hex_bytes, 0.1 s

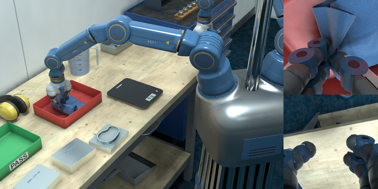R 273 896 1749, 0 100 0, -74 0 -67, 40, tips 0 -32 116, 15 30 117, -15 30 118. L -360 1039 1493, 0 100 1, 84 0 54, 0, tips 0 7 118, 16 -10 120, -16 -9 120. Camera 1093, -1 56 83, 100 1 0

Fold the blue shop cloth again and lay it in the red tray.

800800800800800800A7980080080080080080080080080082785773F7FD7F680FFF6800800800800800800800800800
